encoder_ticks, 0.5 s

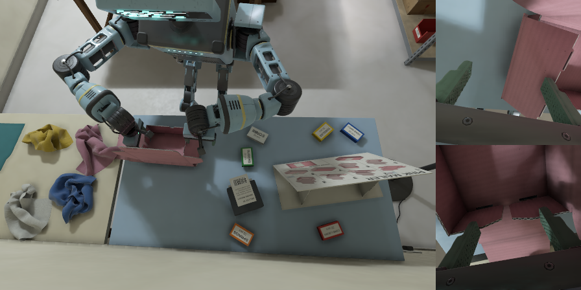R joints 131 30 -94 94 95 -89 -33, 547 -134 84, 1 -1 -100, 99 11 1, 79. L joints 131 34 -85 100 99 -93 73, 520 130 134, 1 -8 -100, 10 -99 8, 92. Torso joints 306. Base. Camera 810 310 980, -32 -12 -94, -20 98 -6
3533,2393,975,3117,3131,1038,1672,79,3533,2435,1076,3182,3171,990,2873,92,306,0,0,2048

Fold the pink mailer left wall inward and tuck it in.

3523,2391,968,3112,3128,1042,1667,80,3492,2382,1050,3161,3125,1029,2898,94,305,0,0,2048
